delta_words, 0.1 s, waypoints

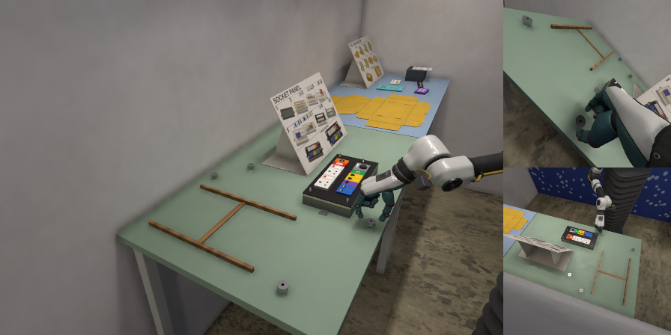R 304 561 717, 0 100 0, -95 0 32, 24, tips 15 20 125, 15 74 125, 6 43 74, -10 40 66, -21 39 60. Base. Camera 599, -2 48 87, 100 4 0

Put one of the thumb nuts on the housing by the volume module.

R right 1 down 14 near 1 open 1t500500500i500500500m500500499r500500499l500500500 B500501499
